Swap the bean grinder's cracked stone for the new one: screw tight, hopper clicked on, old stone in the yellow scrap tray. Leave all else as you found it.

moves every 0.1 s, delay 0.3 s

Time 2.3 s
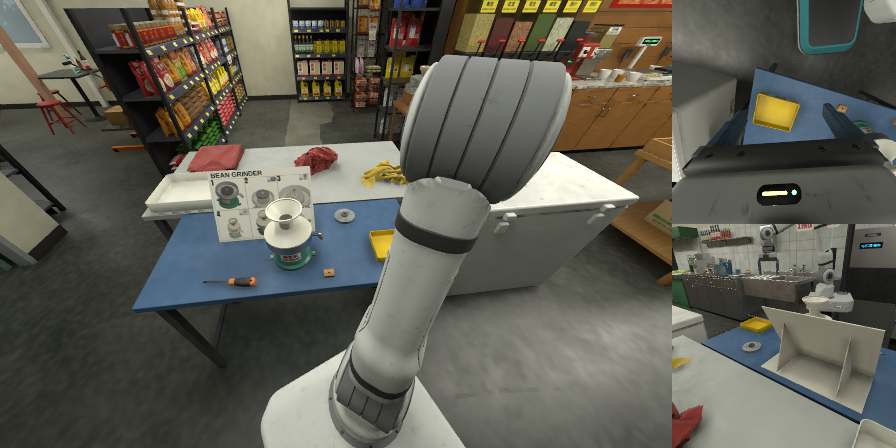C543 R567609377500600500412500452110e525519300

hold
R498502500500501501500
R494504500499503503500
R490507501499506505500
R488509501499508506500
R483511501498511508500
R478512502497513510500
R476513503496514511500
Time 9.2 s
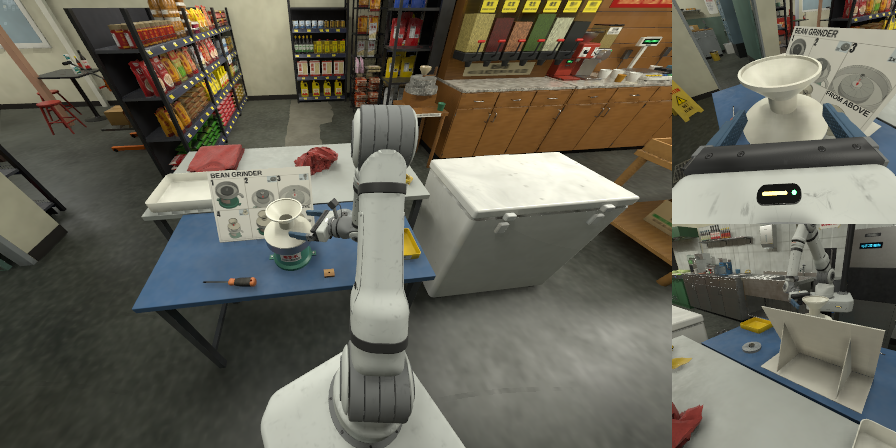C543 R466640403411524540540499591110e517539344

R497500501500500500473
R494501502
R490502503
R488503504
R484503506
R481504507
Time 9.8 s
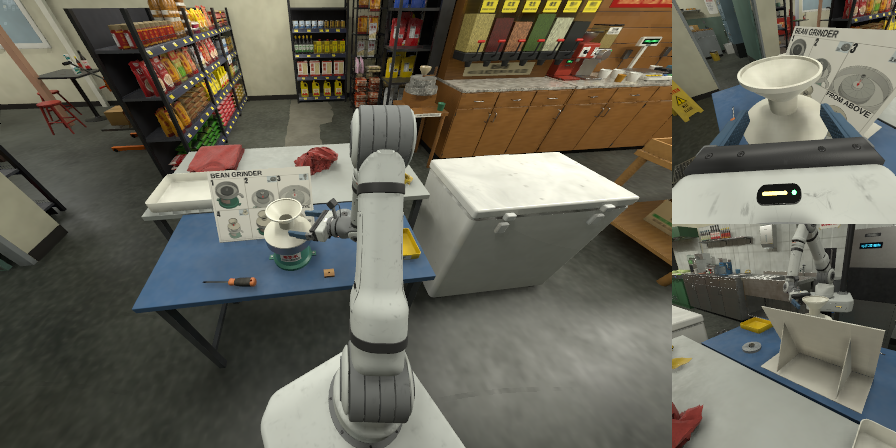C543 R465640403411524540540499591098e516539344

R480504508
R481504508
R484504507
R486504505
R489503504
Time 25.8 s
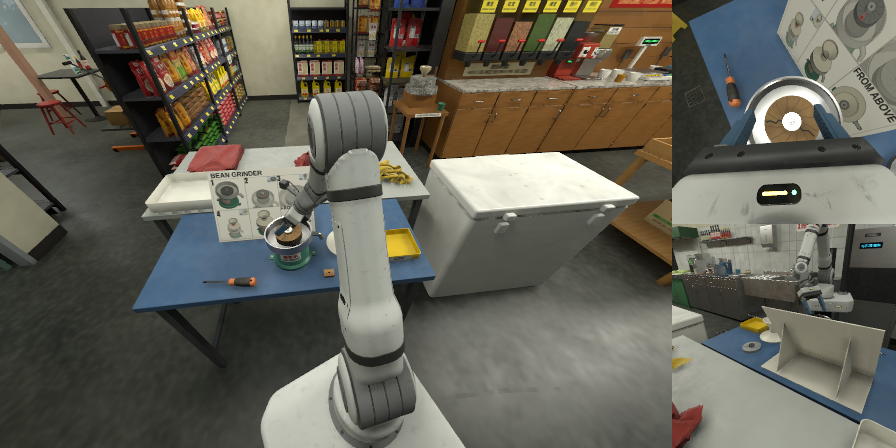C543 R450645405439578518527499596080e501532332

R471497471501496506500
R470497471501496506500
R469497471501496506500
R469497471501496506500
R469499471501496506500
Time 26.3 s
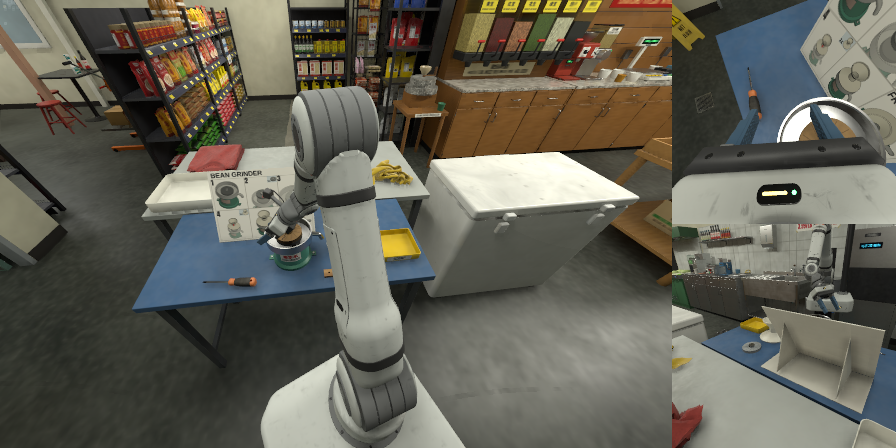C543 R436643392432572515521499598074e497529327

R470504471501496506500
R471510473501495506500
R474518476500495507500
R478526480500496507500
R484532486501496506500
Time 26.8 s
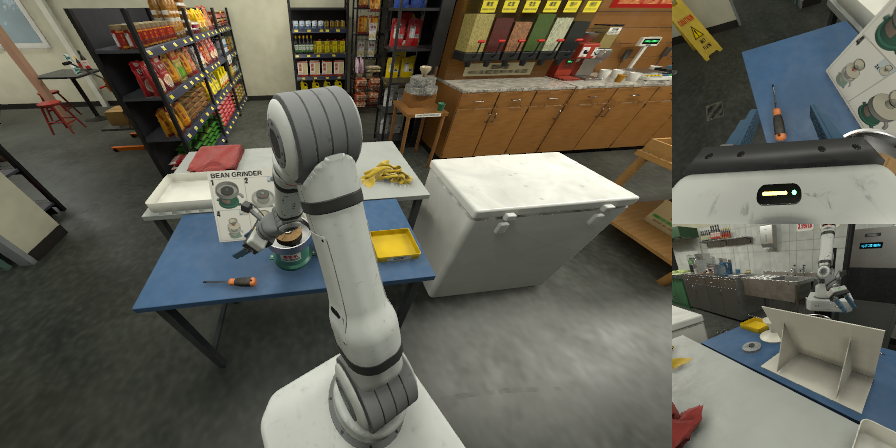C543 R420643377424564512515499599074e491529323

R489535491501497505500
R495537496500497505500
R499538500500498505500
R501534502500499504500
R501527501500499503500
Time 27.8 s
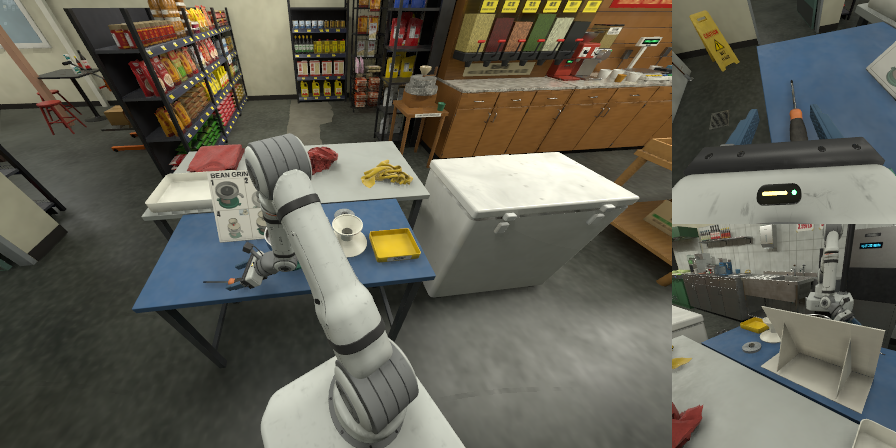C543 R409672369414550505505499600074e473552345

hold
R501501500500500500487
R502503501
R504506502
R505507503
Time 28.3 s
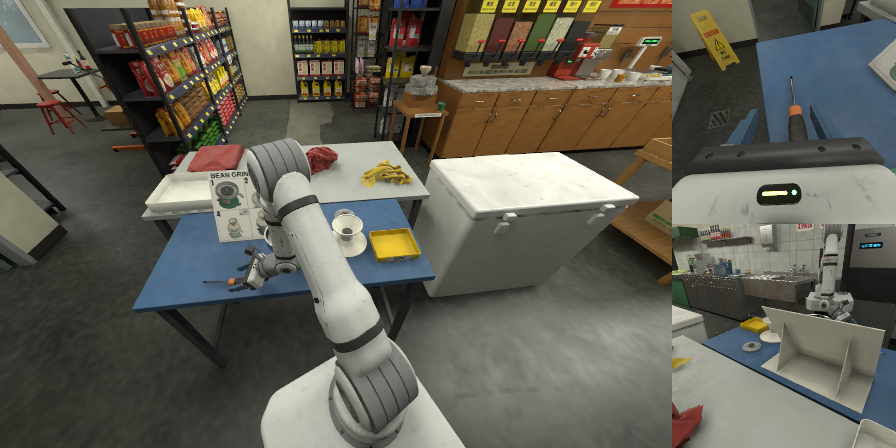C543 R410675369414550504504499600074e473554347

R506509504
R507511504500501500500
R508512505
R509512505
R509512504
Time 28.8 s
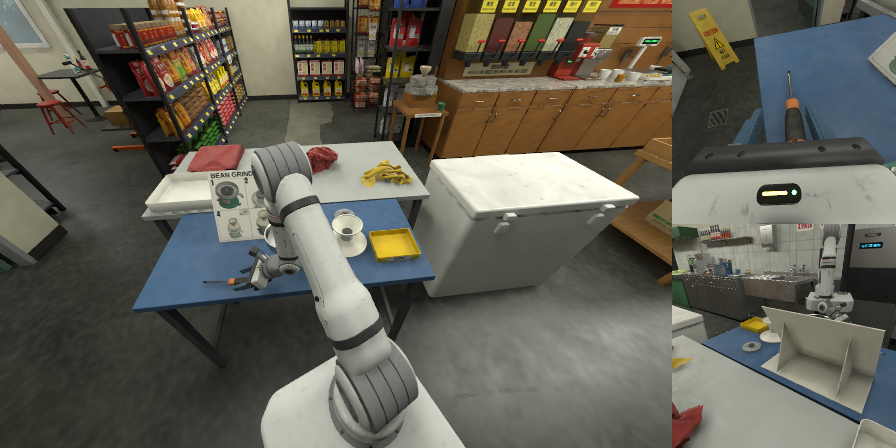C543 R412678370413550504504499600061e473557350

R509511504
R508510503
R507508503
R505506502
R505505501
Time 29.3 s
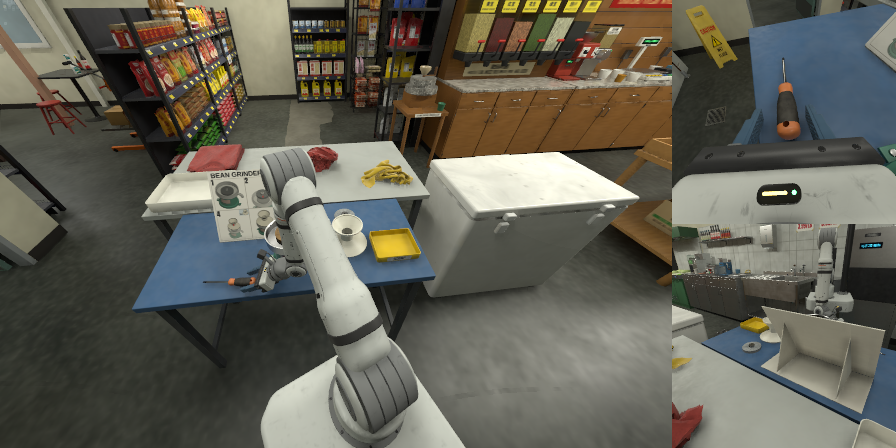C543 R417684373413550505505499600061e475562355

hold
R501501500
hold
hold
R500500500500501500497
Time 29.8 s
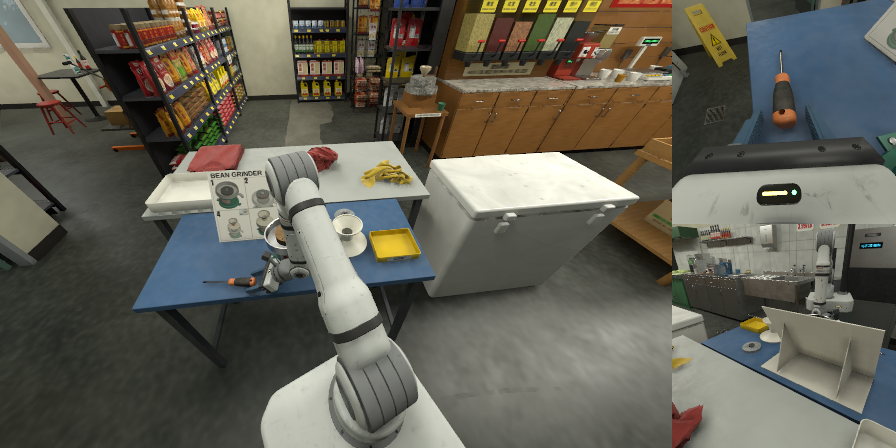C543 R419687373413550505505499600061e476565358

R500499500500501500496
R500499500500500500509
R500499500500500500497
hold
R500500500
hold
R500500500500500500497
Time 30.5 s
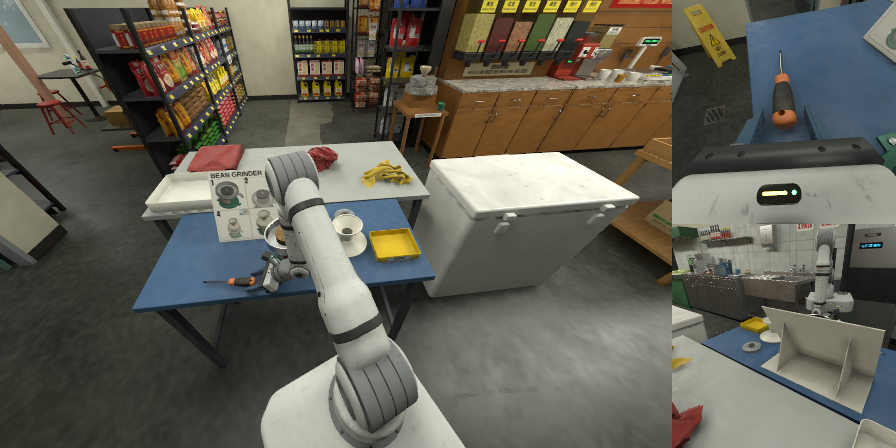C543 R419687373414550506506499600059e476565357

hold
R500500500500500500497
hold
R501500500500500500497
hold
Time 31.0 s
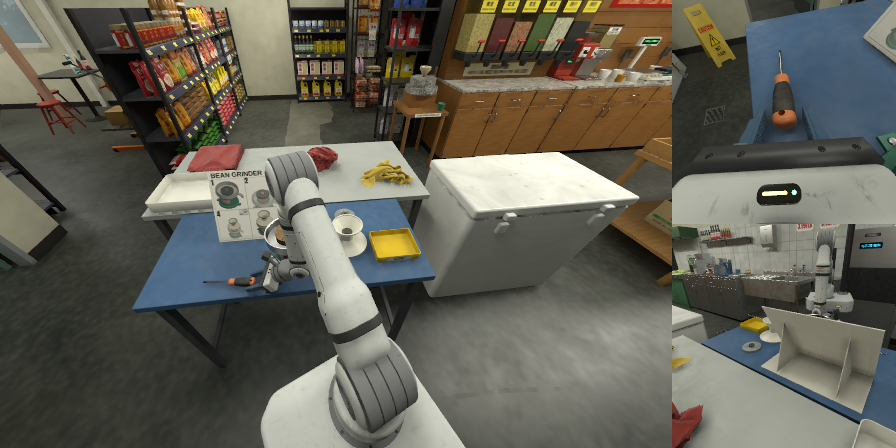C543 R419687373414550506506499600051e476565357

R500500500500500500497
hold
R500500500500500500497
hold
R500499499500500500497
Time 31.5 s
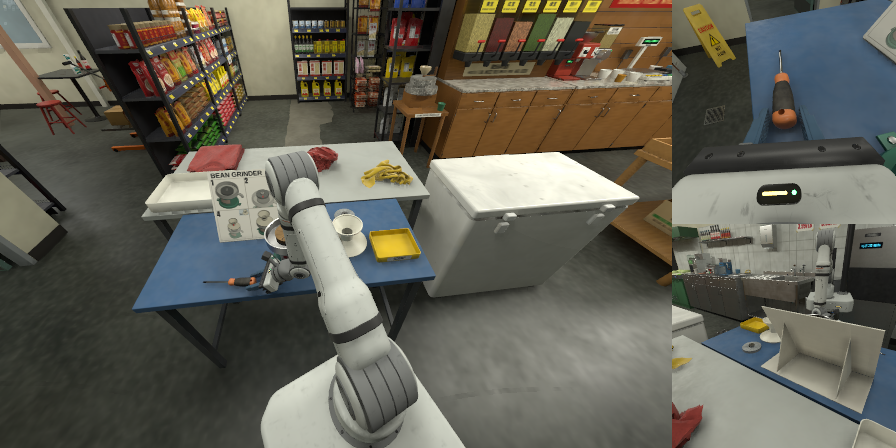C543 R419687373414550506506499600042e476565357

hold
R500499500500500500497
hold
hold
R500500500
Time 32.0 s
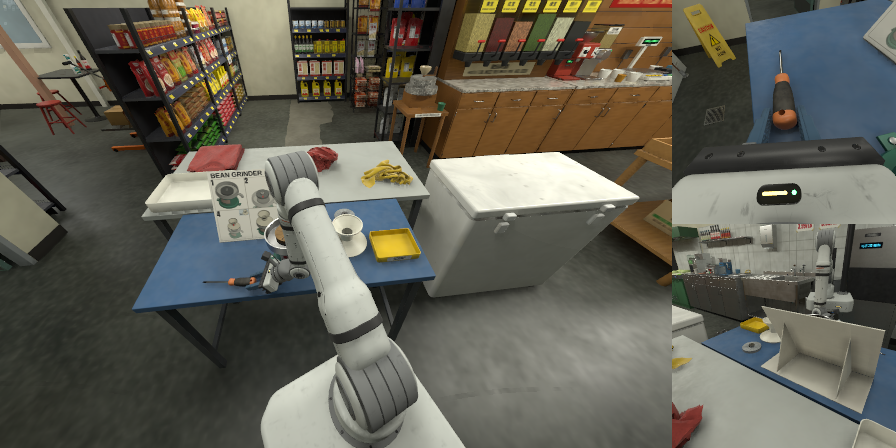C543 R419687373414550506506499600033e476565357

hold
hold
R500499499500500500497
R500498499500501500496
R500496498500502500509
R499495496500502500497
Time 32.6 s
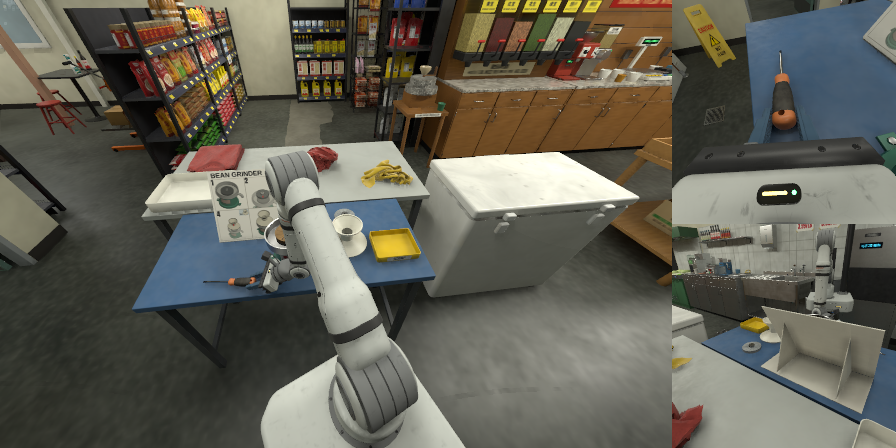C543 R419687373414550506506499600033e476565357

R499492495500502500500
R499491495500503500500
R498491495500504500496
R497492494500504500509
R497491494500503500500
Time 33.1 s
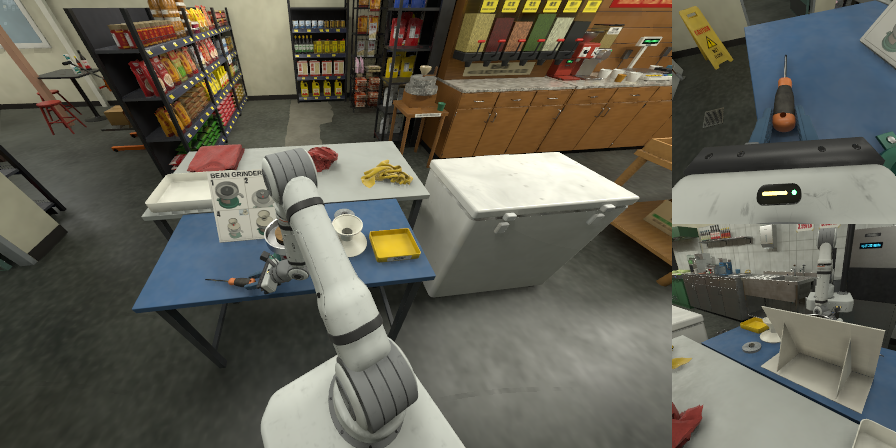C543 R418684372414550509509499600032e475563355

R497490495501503500500
R497491496500503500500
R497493497500503501500
R499495498
R499497498500501500500
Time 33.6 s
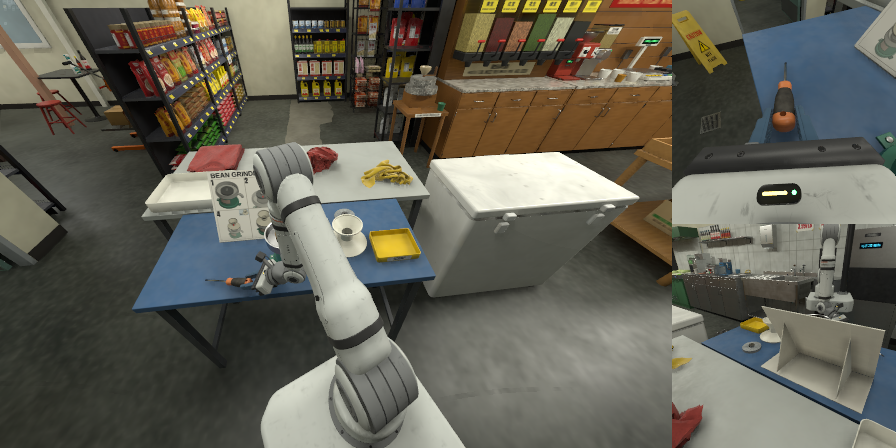C543 R417680369415550514516498599032e473558351

hold
hold
R500499500
hold
hold
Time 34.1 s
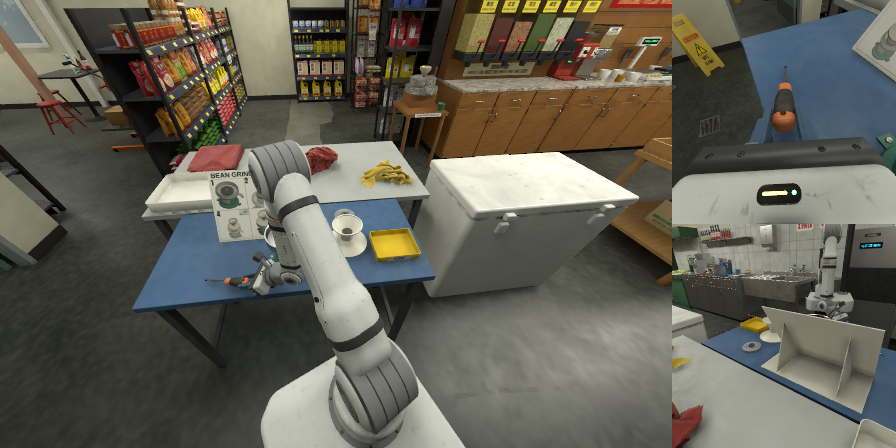C543 R416678368415550516518499598032e473556348

R500498500500501500500
R500497500500502500500
R499495499500502500500
R498493499500502500500
R497491500
R497490500
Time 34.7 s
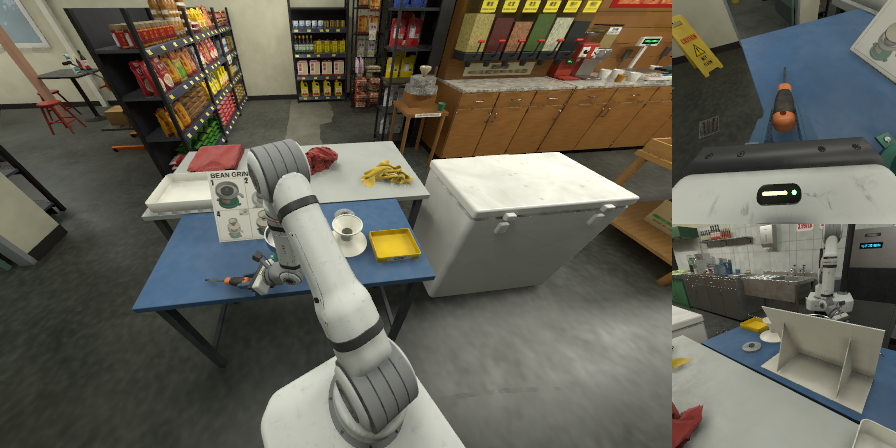C543 R416677368415550518520499598032e472555348

R497490500
R496489501
R495489501
R495489501
R496491501
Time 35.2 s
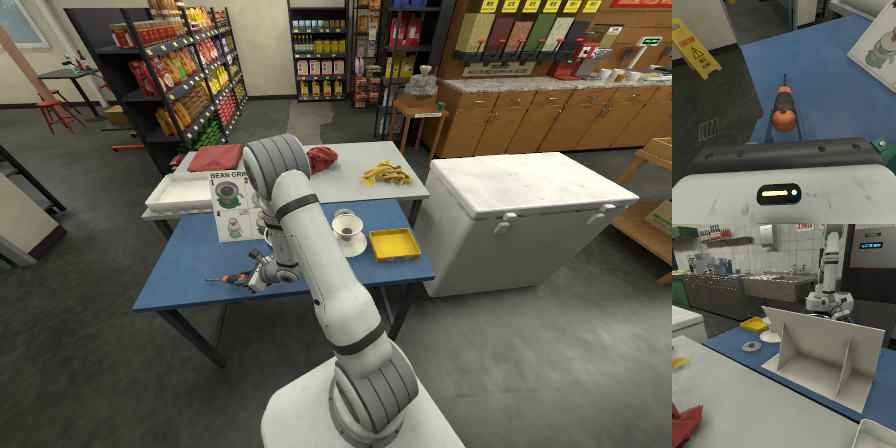C543 R415673368416550519521499598032e473551344

R497492501
R497494501
R498496501
hold
R500499500
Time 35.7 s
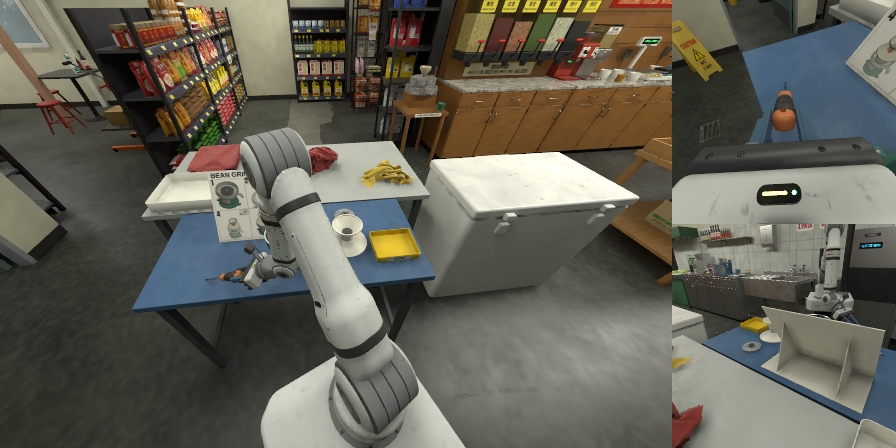C543 R412668369416550519521499598032e474547341

hold
hold
R500500500500500500490
hold
hold
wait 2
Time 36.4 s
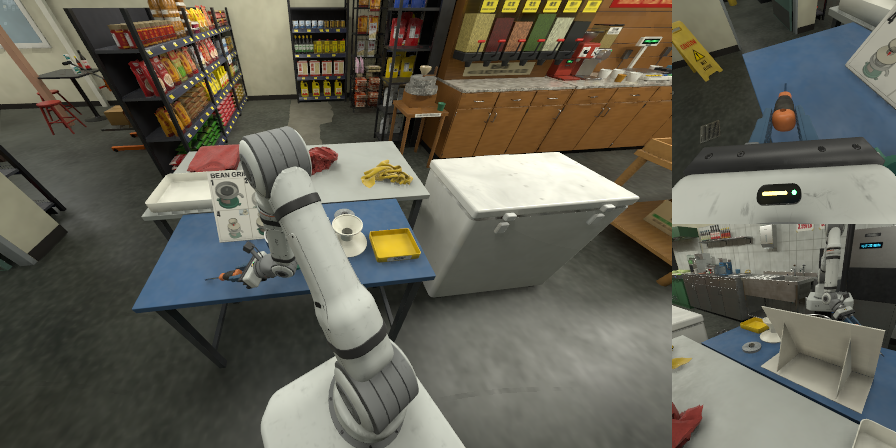C543 R412667369416550519521499598032e474547340

R501495500500500499490
R503489501500500498490
R504481501500500497490
R506476501499500496500
R508469502499501495500
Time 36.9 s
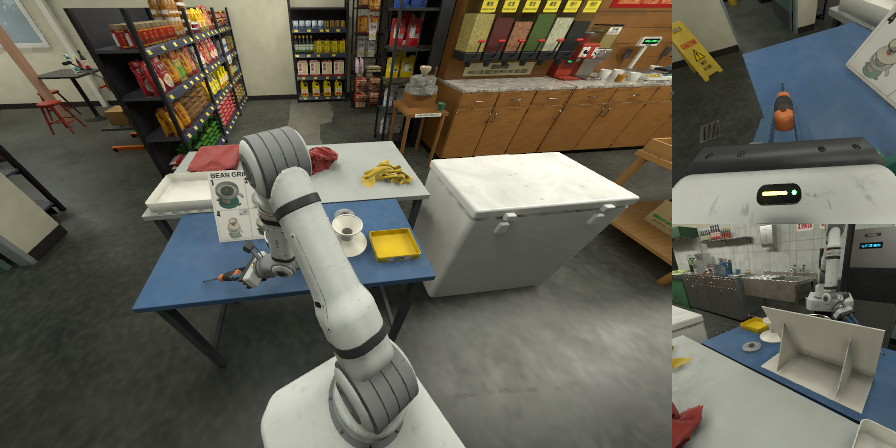C543 R412667369416551519521499598024e474546339

R510464504499501493500
R510462506498502492500
R509465507497502492500
R508471507497502493500
R508476507498503493500
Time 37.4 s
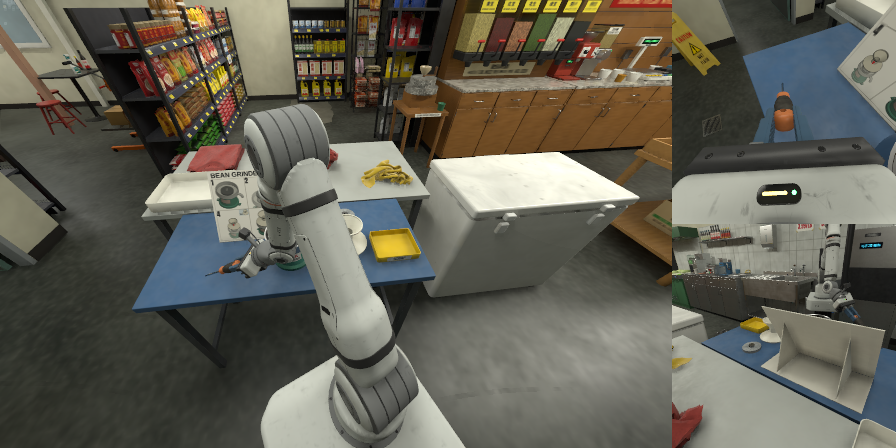C543 R416654370421558519522499598024e483534328

R508480508498503494500
R509482508498503494500
R509485508498503495500
R507485507498503495500
R506487506498503495500
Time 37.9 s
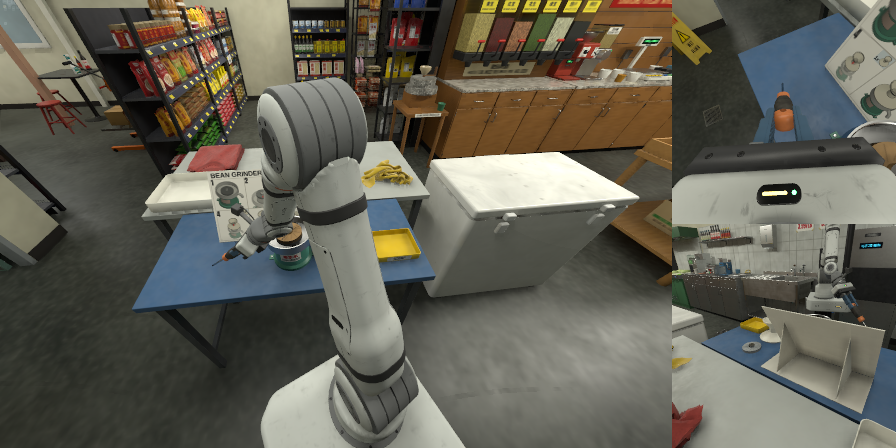C543 R420639374430569519526500597024e492525315

R506487506498503495500
R507487505497502495500
R507486506498502495500
R507486506498503495500
R507486506498503494500
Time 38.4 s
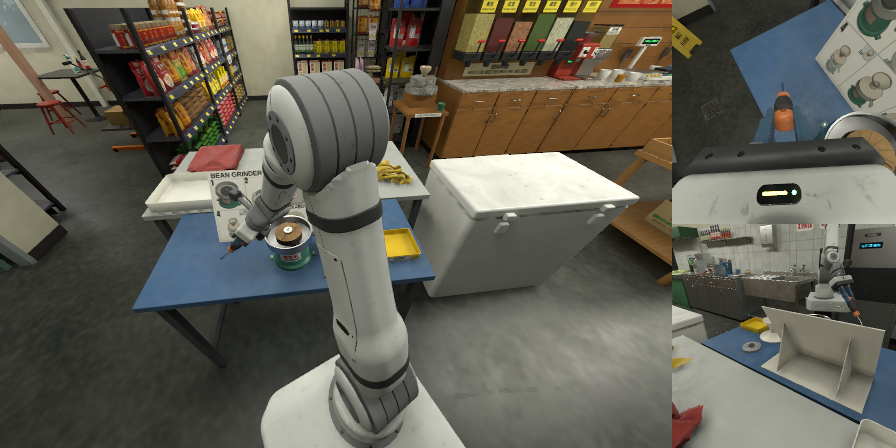C543 R424632377438576519531501595024e496522309

R508485506497503494500
R508484507497503494500
R509482509497504493500
R510479511497504492500
R512475513496505491500
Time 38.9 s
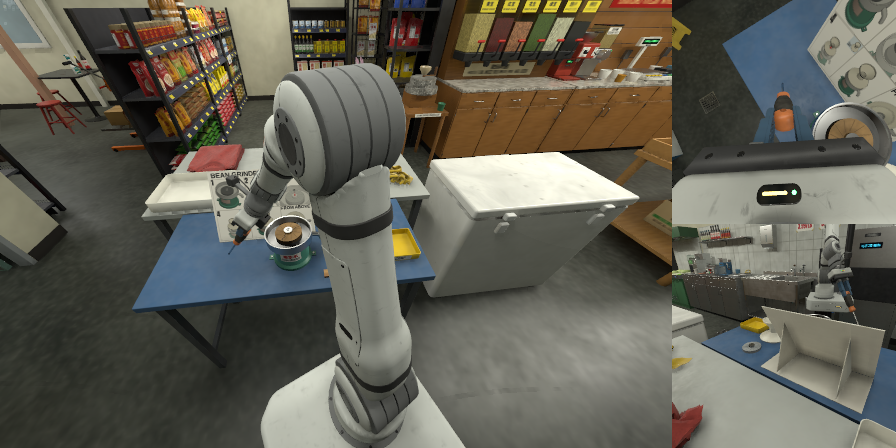C543 R428625380447583519535502594024e498521306

R515471514496505489500
R517469514495506488500
R518469515495508487500
R518474517494509488500
R518480518494510489500
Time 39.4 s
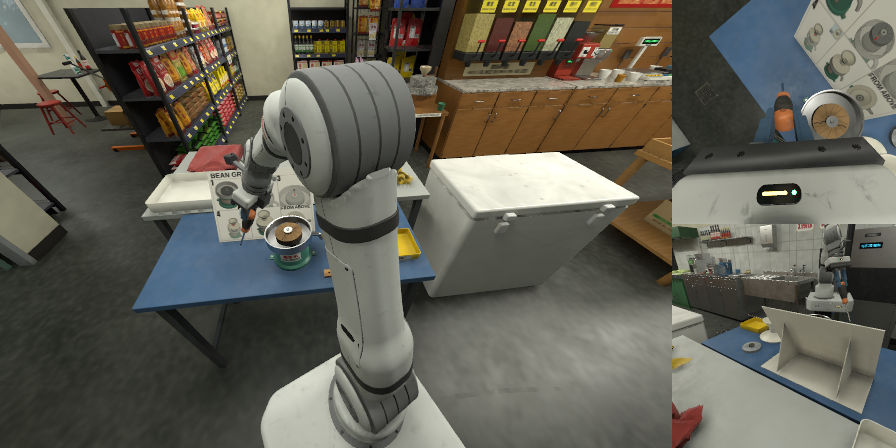C543 R434614386461591516543502590024e500520304

R519486520494511490500
R518490521494511490500
R518494522494512491500
R517498522494512492500
R515500519495511494500
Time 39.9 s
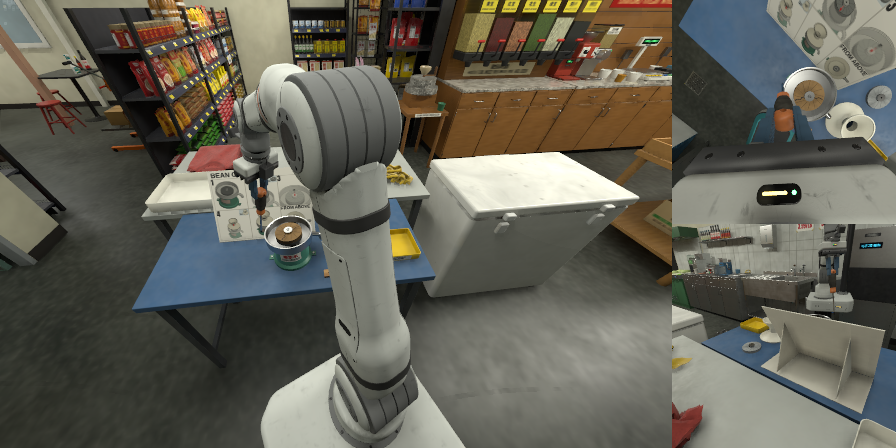C543 R444601394483598511557501582024e498522310

R512501514496509495500
R509501511497508496500
R507501508498506497500
hold
R501500501
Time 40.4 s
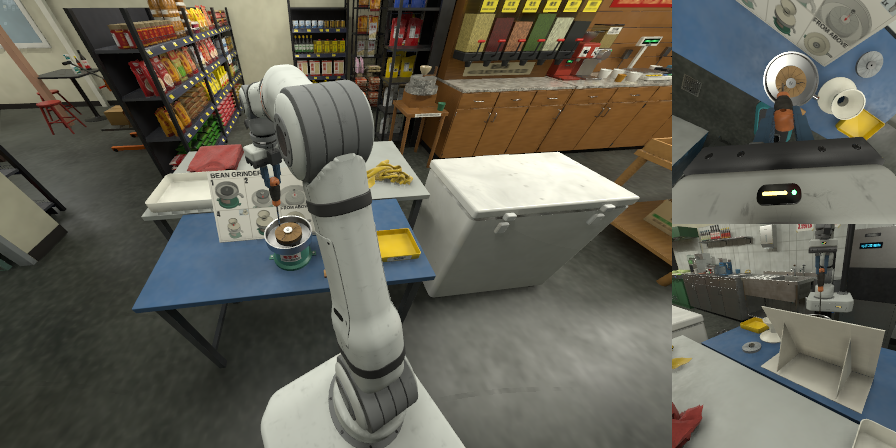C543 R452600404497600502572500569024e494527321

hold
hold
R500501500
R500502500
R501504500500500499500
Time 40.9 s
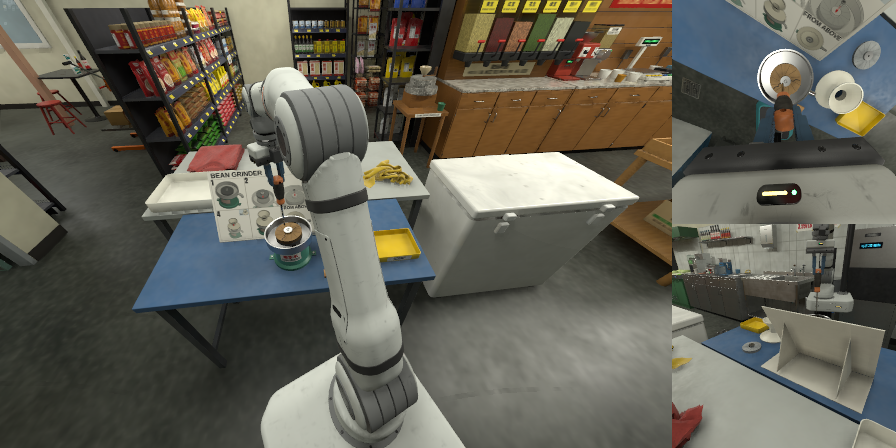C543 R454600406500600501576500565024e493529324

R501505500
R501506500500500499500
R501506500500500499500
R501506501501500499500
R501506501501500499500
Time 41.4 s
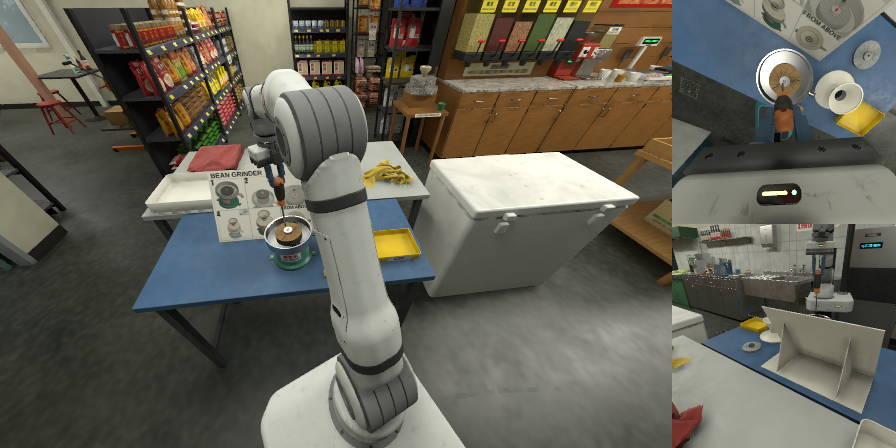C543 R454602407501600501576499565024e493529324

R501504500
R501503500500500499500
hold
hold
hold
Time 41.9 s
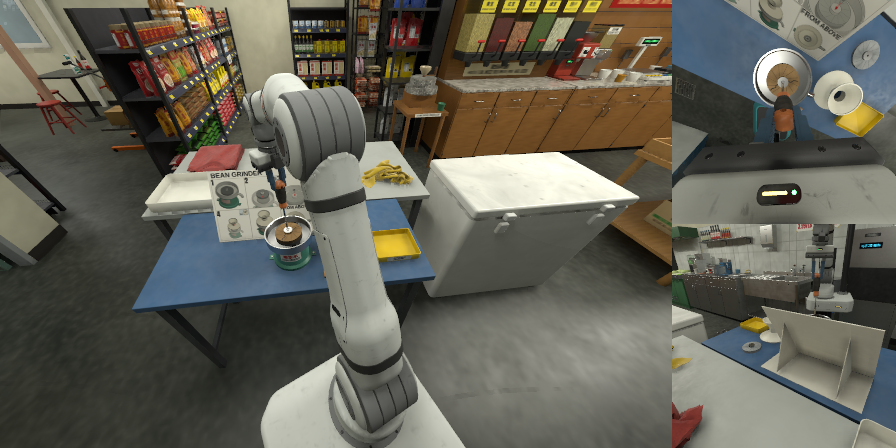C543 R454605407502600501576497565024e493529324

R500500500
hold
R500501500
R500502500
hold
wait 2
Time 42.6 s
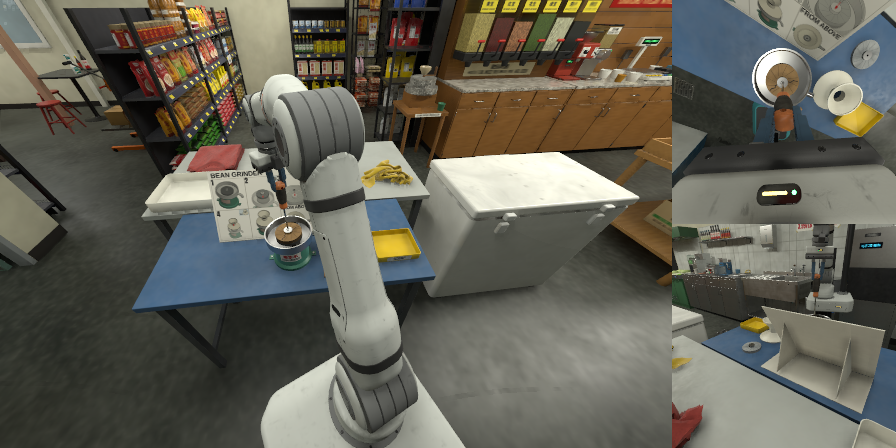C543 R454606407503600501576497565024e492529325

R500500500
R500501500
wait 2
R500502500500493500500
R500502500500486500500
R500502500500482500500
R500503501500482500500
R500503501500482500500
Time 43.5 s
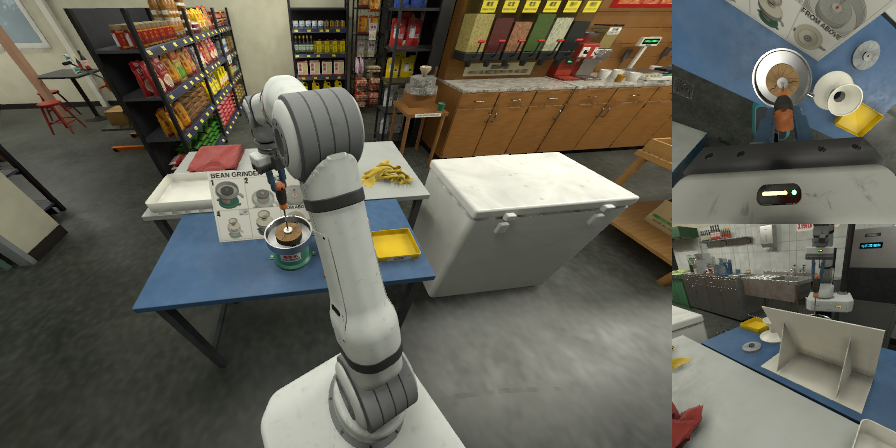C543 R454606407503600501574497568024e492529325

R500503501500483500500
R500503500500489500500
R500503500500495500500
hold
hold
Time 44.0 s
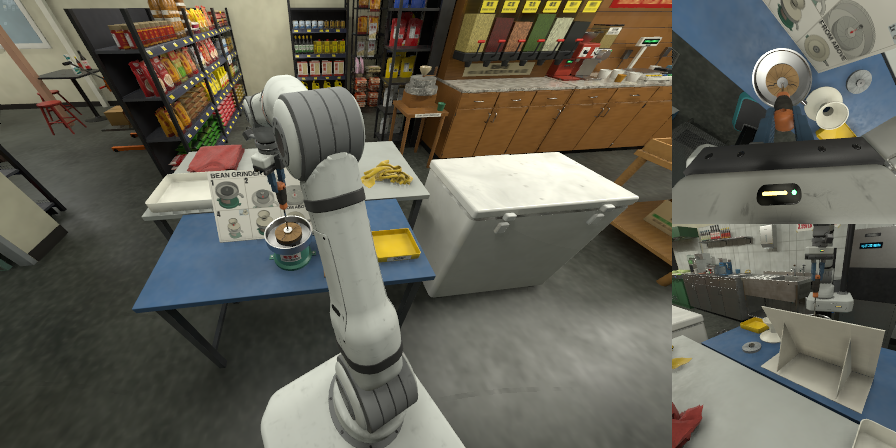C543 R454606408502600502550497587024e492529325

R500503500500493500500
R500503500500486500500
R500503500500482500500
R500503501500482500500
R500503501500482500500
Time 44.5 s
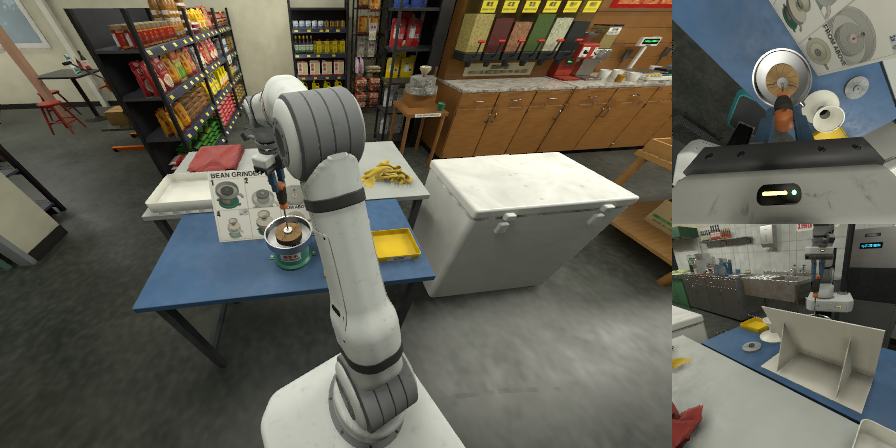C543 R454606407502600502540497591024e493529325

R500503501500483500500
R500503501501489500500
R500503501501495500500
hold
hold
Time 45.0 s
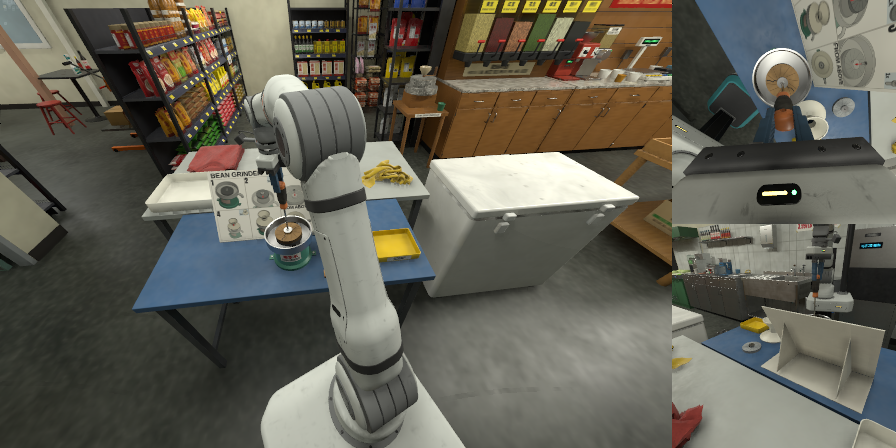C543 R454606408501600502513497599024e493529325

R500503501500493500500
R500503500501486500500
R500503500501482500500
R500503500501482500500
R500502501500482500500
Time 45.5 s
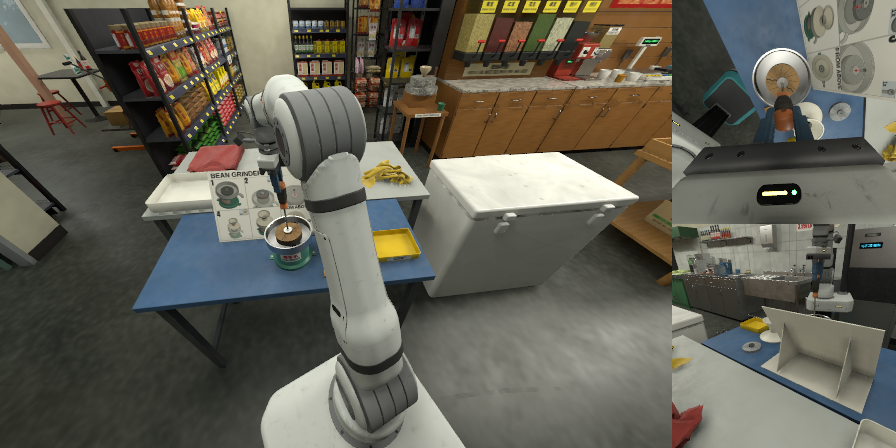C543 R454606408501600502506497600024e493529325

R500502501500483500500
R500502500500489500500
hold
hold
hold
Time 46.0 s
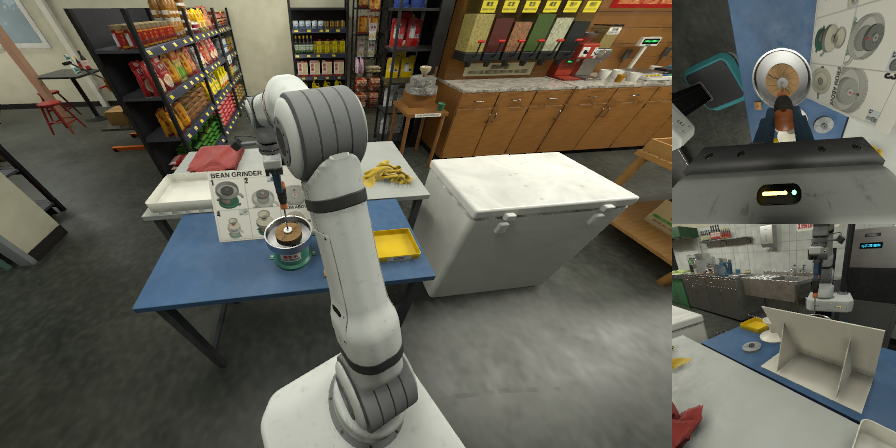C543 R454607408500600503475497597024e493529324

R500502501500492500500
R500502501500485500500
R500502500500482500500
R500502500500482500500
R500502500500482501500
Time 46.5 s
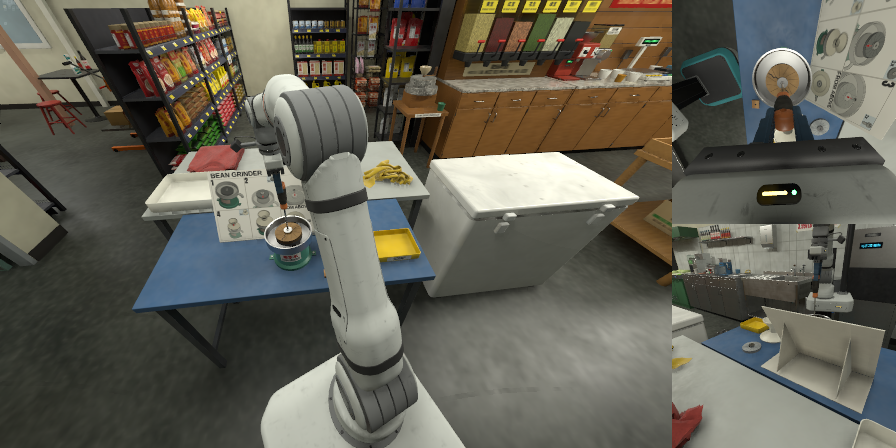C543 R454607408500600503468497595024e493529324

R500502501500483501500
R500502500500489500500
hold
hold
hold
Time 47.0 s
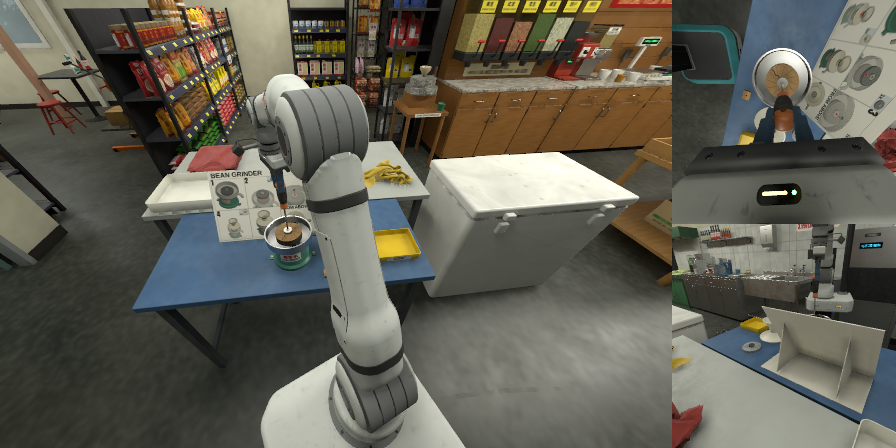C543 R454607408499600503441497581024e493529324

R500502501500492501500
R500502501500485501500
R499502501500482500500
R499502500500482500500
R500502500500481501500
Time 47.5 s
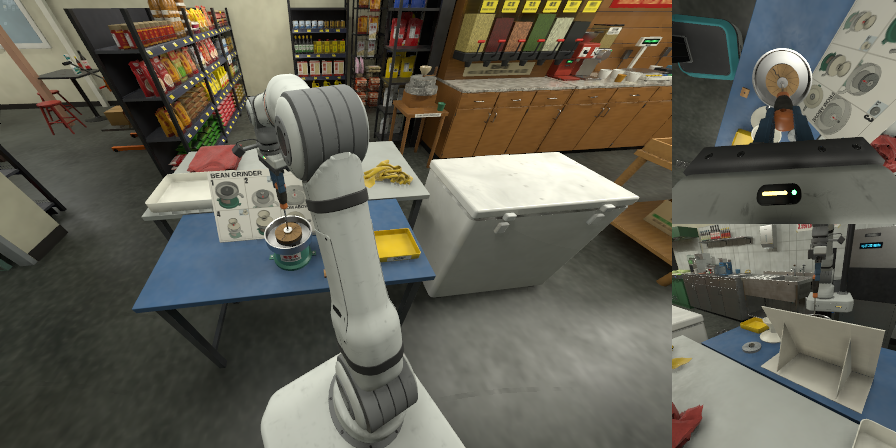C543 R454607408499600503435497576024e494529324

R500502500500481501500
R500502500500481501500
R499502500500481500500
R499503500500481501500
R500503501500482501500
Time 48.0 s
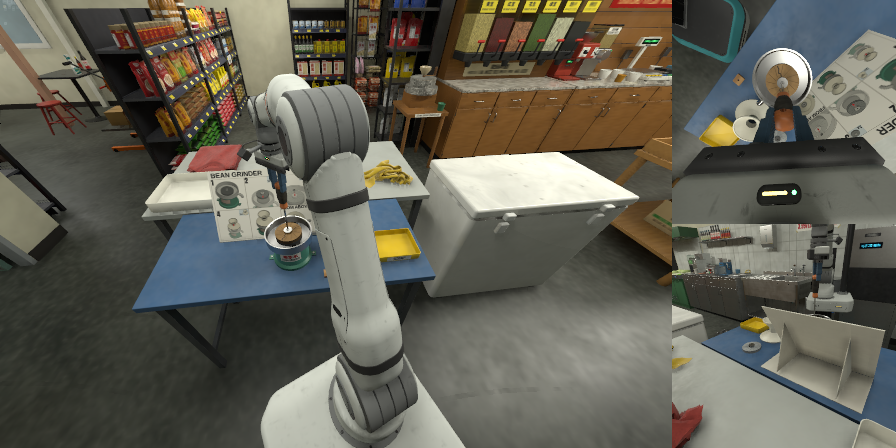C543 R454607408498600502414497551024e494529324

R500503501500482501500
R499503501500481501500
R499503500500481501500
R500504500500481501500
R500504500500482501500
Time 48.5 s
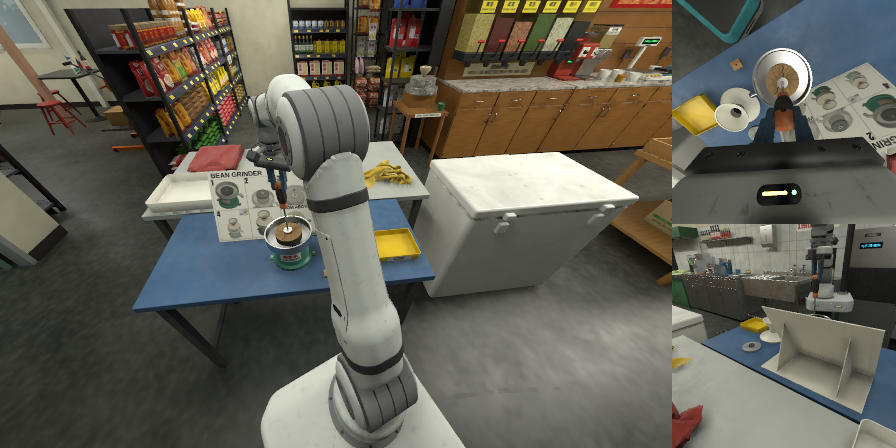C543 R454607408498600501402497521024e494529324

R500504501500483501500
R500504501500489500500
R500504501500495500500
hold
hold
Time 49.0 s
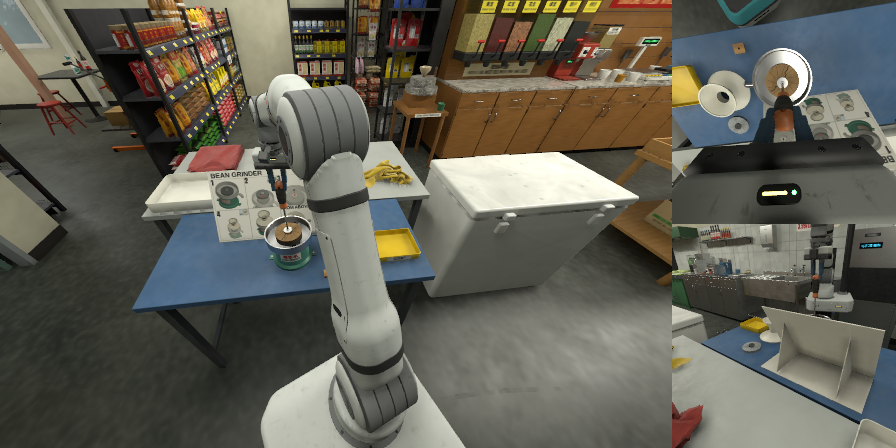C543 R454607408497600501401497489024e494529324

R500504501500492501500
R500504501500484500500
R500504501500480500500
R499504501500480500500
R500504501500480500500
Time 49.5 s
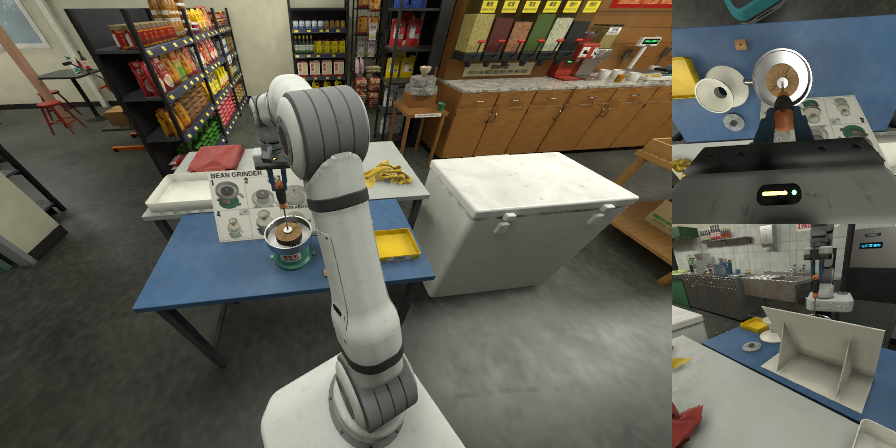C543 R454607408497600500402497481024e494529325

R500504501500480501500
R500504501500479501500
R500504501500479500500
R499504501500480500500
R499504501500480500500
